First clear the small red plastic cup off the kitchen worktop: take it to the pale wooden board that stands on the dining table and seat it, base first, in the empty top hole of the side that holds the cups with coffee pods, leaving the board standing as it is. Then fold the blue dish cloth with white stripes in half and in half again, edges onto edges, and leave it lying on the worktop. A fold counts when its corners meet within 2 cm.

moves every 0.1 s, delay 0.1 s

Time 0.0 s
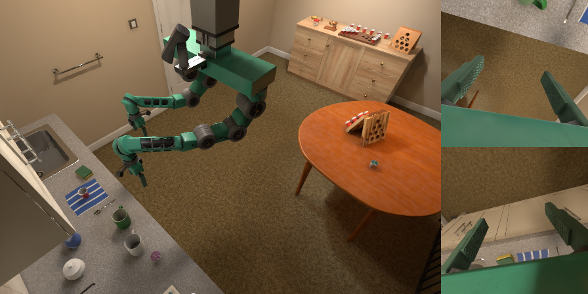C547 R376778535500600500572500431104e453743582 L395766440500600500428500569104e480725475

hold
B502496506
B506486520
B512474537
B517464551
B520459559
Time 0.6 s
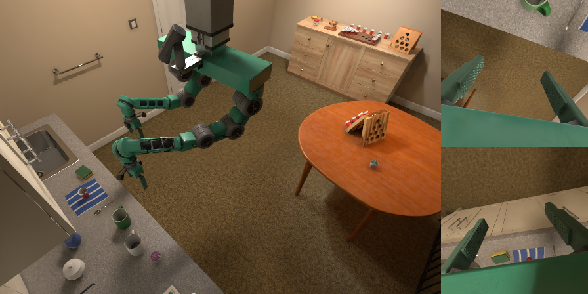C547 R366778526500600500579500438104e438743581 L395766433500600500421500562104e476725478

B521459559
B518464551
B513474538
B506487521
hold
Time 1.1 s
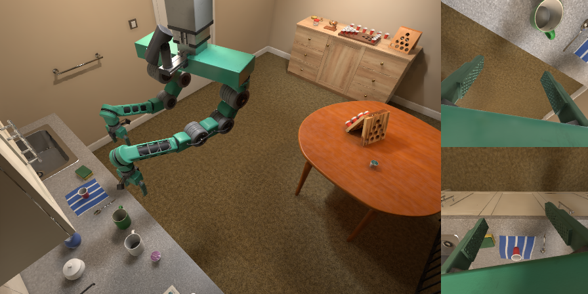C547 R352778510500600500588500452104e414743576 L396766423500600500412500548104e469725480

hold
hold
hold
hold
R492502491499501501476
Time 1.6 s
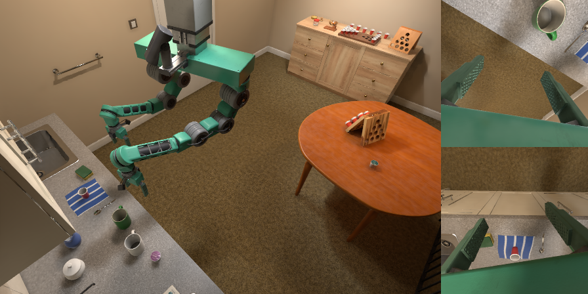C547 R353778510500600500588500452104e415743576 L397766423500600500412500548104e469725480

R482505480498502501500
R472506469497502502500
R467508464496503503500
R465508461495503503500
R464509460495503503500
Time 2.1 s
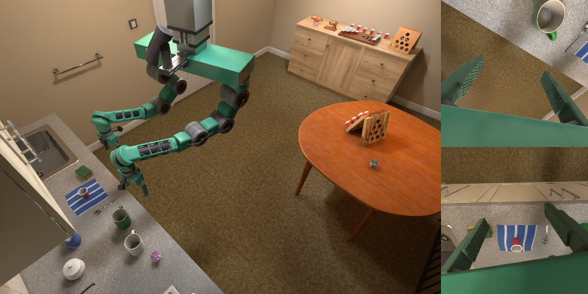C547 R339782495497600495586500448093e403747563 L397766423500600500412500548104e469725480

R464509460495503504500
R464511461495504504500
R464513461494504504500
R464514461494504504500
R466517462495503503500
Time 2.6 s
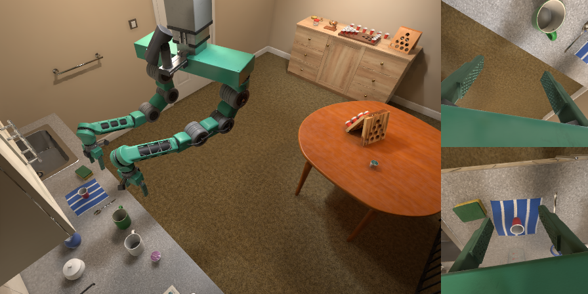C547 R320788474491599487582500443080e389747549 L397766423500600500412500548104e469725480

R467520463496502503500
R468524465496502503500
R471526467496503503500
R476523474496503503500
R482517481
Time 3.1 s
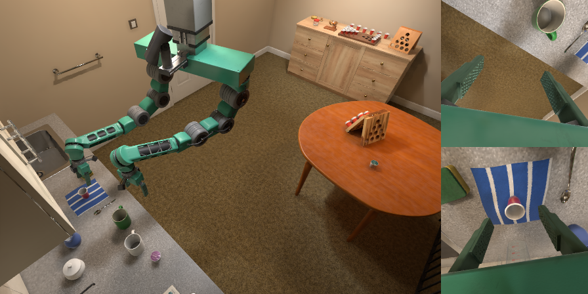C547 R304800457487598482579500439080e378742536 L397766423500600500412500548104e469725480

R490510490498501502500
hold
hold
hold
R498509498
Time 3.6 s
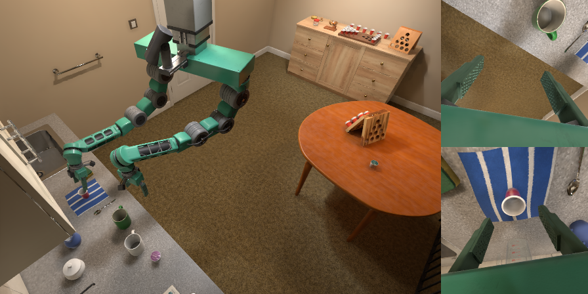C547 R301802454485597481579500438080e376742535 L397766423500600500412500548104e469725480

R497519496
R497525496
R497524496
R497523497499499500500
R497520497
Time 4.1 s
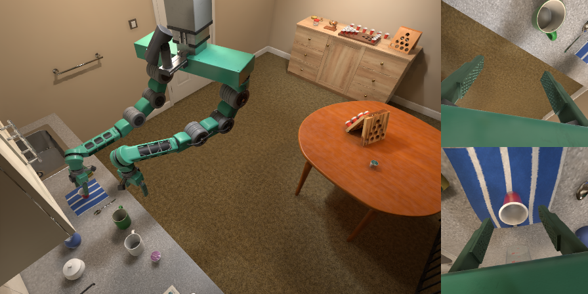C547 R300814452485597481579500439080e374741533 L397766423500600500412500548104e469725480

R498512498500500500500
R499504499
hold
R500500501500500500468
R500500500
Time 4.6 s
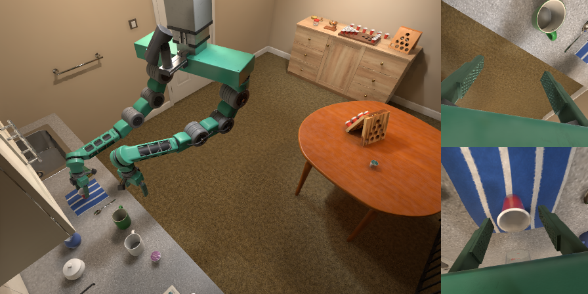C547 R299817452485597481579500439080e373741532 L397766423500600500412500548104e469725480

hold
hold
hold
hold
hold
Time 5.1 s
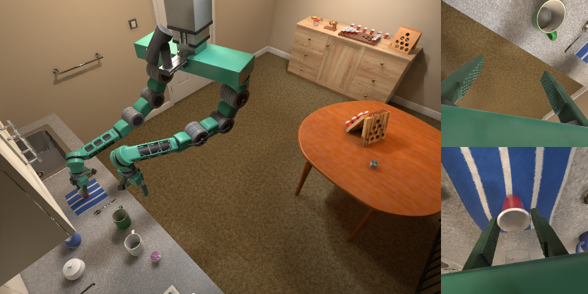C547 R299817452485597481579500439052e373741532 L397766423500600500412500548104e469725480

hold
hold
hold
R502486503
R505470506
R509458510
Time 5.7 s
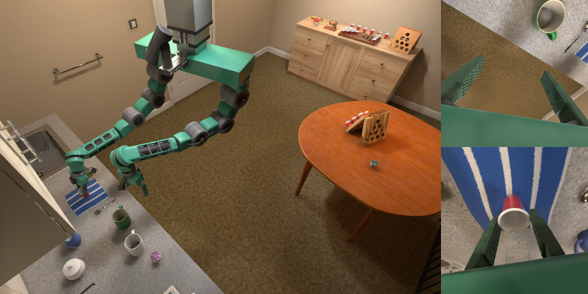C547 R300811453485597480579500439050e375742534 L397766423500600500412500548104e469725480

R514456514501498500500
R518466518508491502500
R520480521515482505500
R523490522519477506500
R525495525520475507500
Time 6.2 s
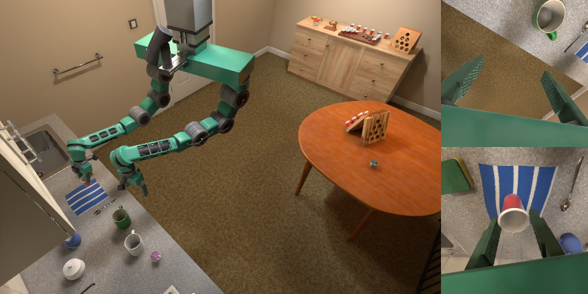C547 R310796462482598493590514459050e382744538 L397766423500600500412500548104e469725480

R527498526521475507500
R527499527521475507500
R526498526521475507500
R526498526521475507500
R526497525521475507500
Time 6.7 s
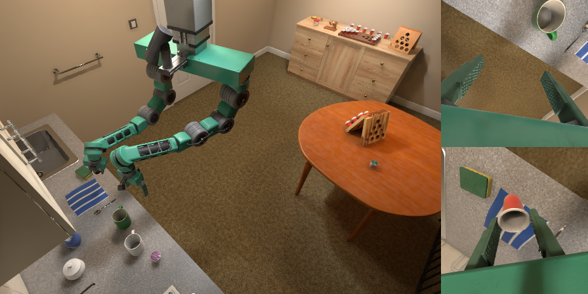C547 R324795476466593517594532511050e395747545 L397766423500600500412500548104e469725480

R526497525521475507500
R526497524521475508500
R525497524521475508500
R525496523521475507500
R525496522520476507500
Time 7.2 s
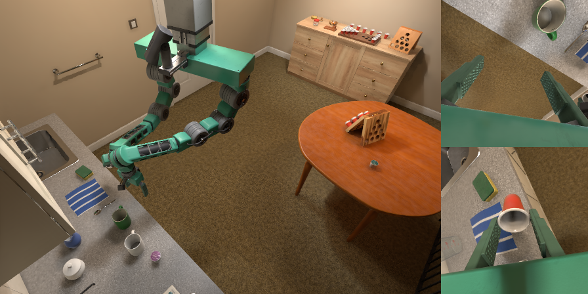C547 R338793488444578528572529563050e408750558 L397766423500600500412500548104e469725480

R525496522520476507500
R525496522521475508500
R525497520520476508500
R523497518519477507500
R517497513514483505500
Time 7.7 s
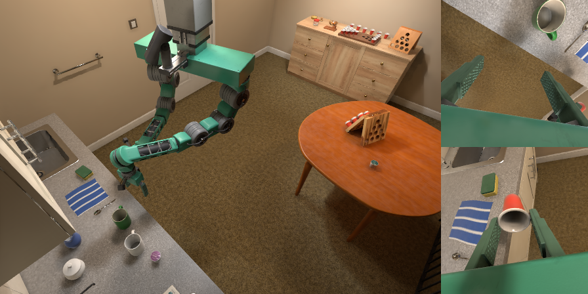C547 R351791499423560523534508594050e415750578 L397766423500600500412500548104e469725480

R511498509510489503500e501493517 Le500501500
R506499504505495502500
hold
hold
hold
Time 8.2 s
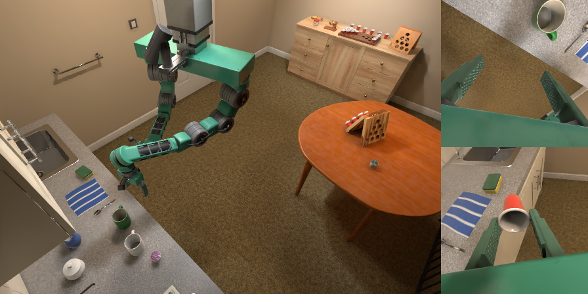C547 R354790501419555520524500597050e415748582 L397766423500600500412500548104e469725480

hold
B497503504
B493509512
B487515522
B482520530
B477526538
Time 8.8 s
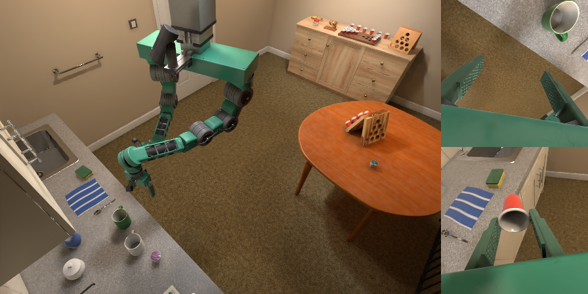C547 R364790496418555515518500598050e421748581 L411766421500600500409500542104e480725482

B473531546
B469535553
B464539559
B460543565
B457545570
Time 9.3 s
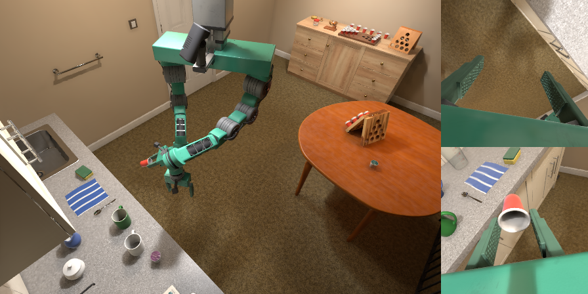C547 R403790484417555498497500600050e440748578 L465766420500600500403500523104e519725494

R500500500500499500500 B455547574
B453549577
B452551579
B451551580
B450551580
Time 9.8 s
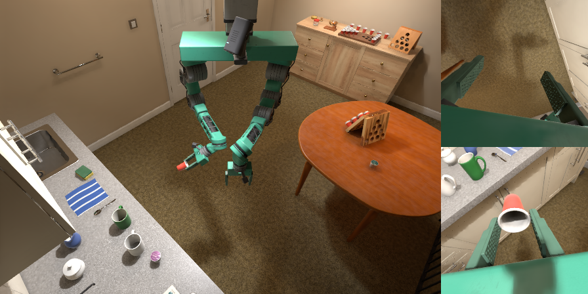C547 R459790480421555473468500595050e467748582 L537766437500600500400500493104e568725524

B452550578
B454549576
B455548574
B458545569
B461542565
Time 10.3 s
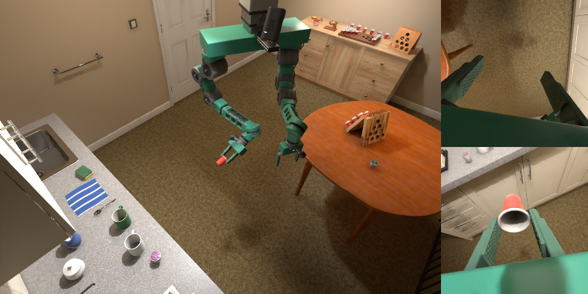C547 R513790493432555452442500582050e492748593 L599766474500600500406500466104e604725566

B464539559
B468535553
B473530546
B477525538
B482520530
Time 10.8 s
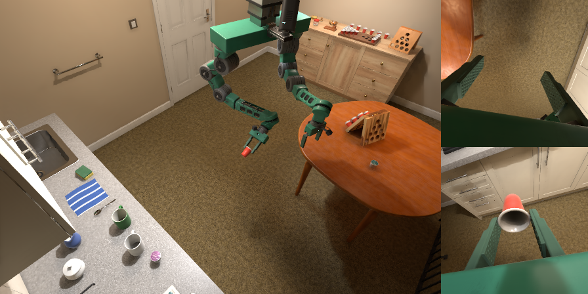C547 R546790510442555440428500569050e506748604 L634766508500600500414500448104e621725599

B488514521
B493508513
B498504506
B502505506
B505511513
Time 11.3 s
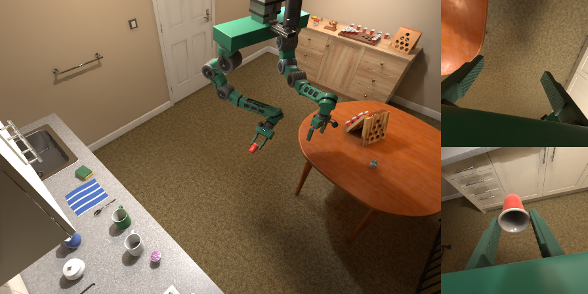C547 R554790515445555437424500565050e510748607 L642766517500600500417500444104e625725607

B508519523
B510527533
B513533541
B515539548
B516545556
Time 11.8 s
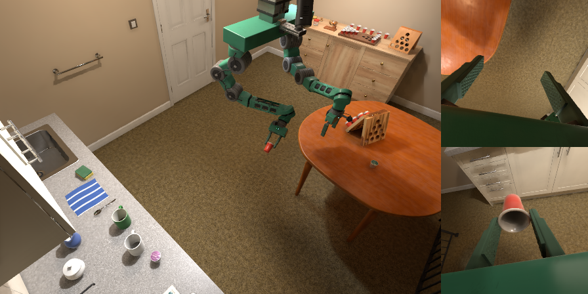C547 R585790518454555430417500555050e530748604 L673766532500600500425500434104e644725619

B518550562
B519554567
B521558572
B521561575
B522564579
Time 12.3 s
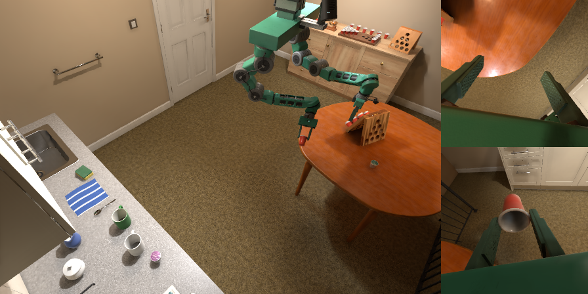C547 R645790537473555421405500532050e569748606 L726766573500600500445500417104e676725650

B522566581
B523567582
B523567582
B522565580
B522563579
